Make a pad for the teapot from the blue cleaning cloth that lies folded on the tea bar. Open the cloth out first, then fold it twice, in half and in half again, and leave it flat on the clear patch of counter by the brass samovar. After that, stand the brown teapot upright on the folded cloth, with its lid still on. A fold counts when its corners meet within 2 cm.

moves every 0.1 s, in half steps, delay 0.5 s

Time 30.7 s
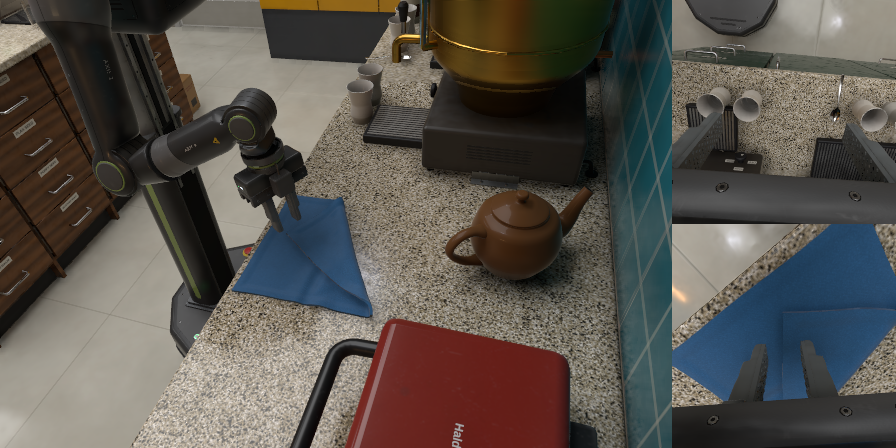C543 R463649419510599496577495563030e392623438 L493578568500600500533500594110e465467605

R498500498
hold
hold
hold
R499512506503506506500
R501526512505512511500
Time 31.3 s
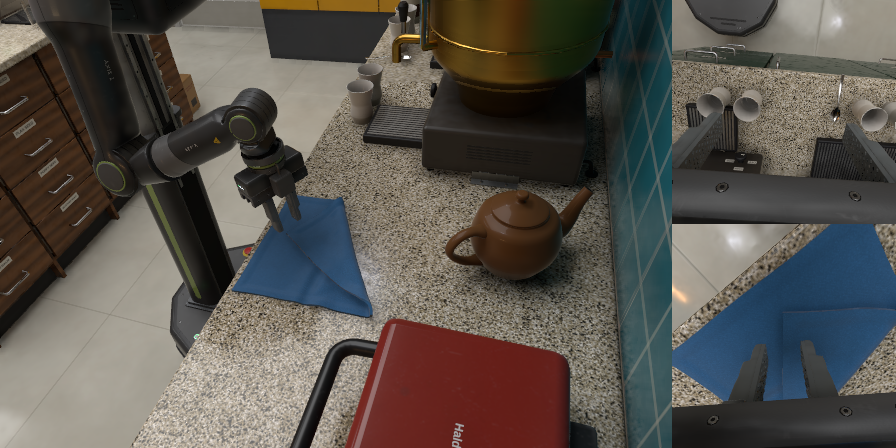C543 R463649419510599496577495563030e393623438 L493578567500600500533500594110e465467605

R501528512505512511500
R501526508505510509500
R501526506503506506500
R498526502500502502490
R496520500
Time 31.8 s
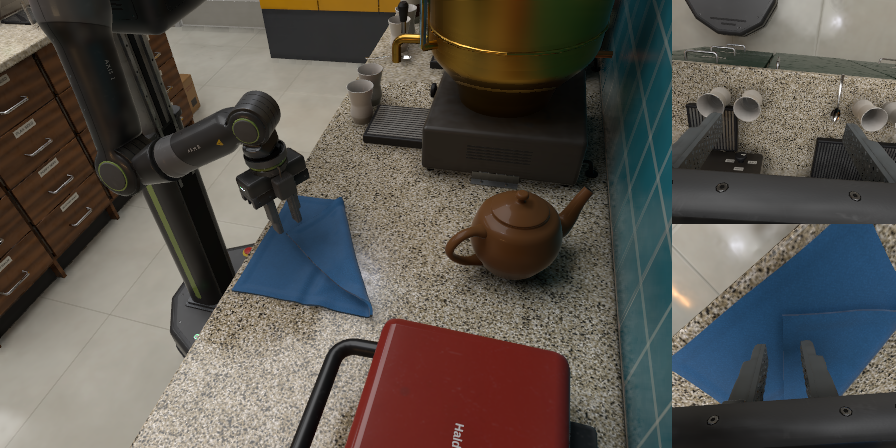C543 R463651420506600497579496561030e393623438 L493578567500600500533500594110e465467605

R498510500500500500480
R502504502
R507500505500500500470
R509500505
R507500505
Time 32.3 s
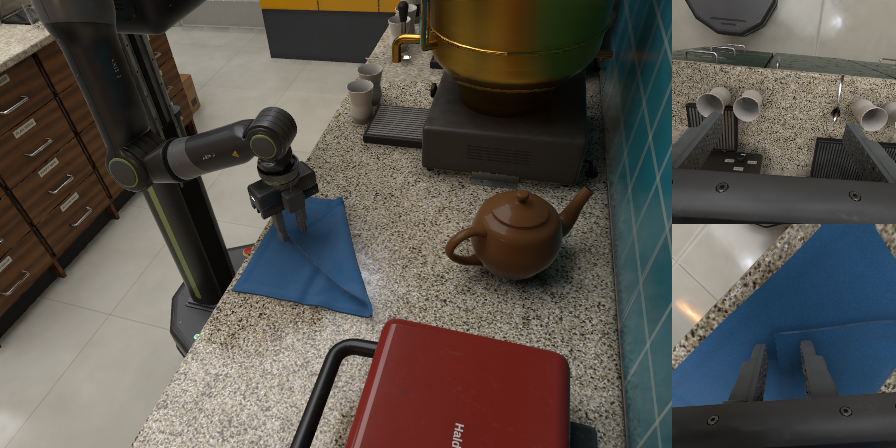C543 R464659421500600500583500555030e396624441 L493578567500600500533500594110e465467605

R504500503
R502500504
hold
hold
hold
